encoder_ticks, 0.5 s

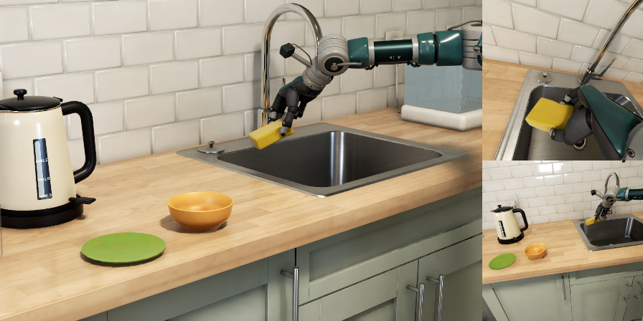R joints 101 93 -105 92 -121 55 -98, 498 -600 997, 33 15 -93, 41 -91 -1, 46, tips 18 15 125, 21 76 126, 2 76 124, -10 41 66, -22 39 60. Torso joints 704. Camera 459 1236 1397, 7 -97 -25, -100 -7 0
3200,3112,851,3092,670,2677,935,46,18,15,125,21,76,126,2,76,124,-10,41,66,-22,39,60,704

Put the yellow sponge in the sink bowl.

3047,3064,740,2980,601,2396,1089,32,18,20,124,21,72,126,2,75,124,-10,41,66,-21,39,60,704
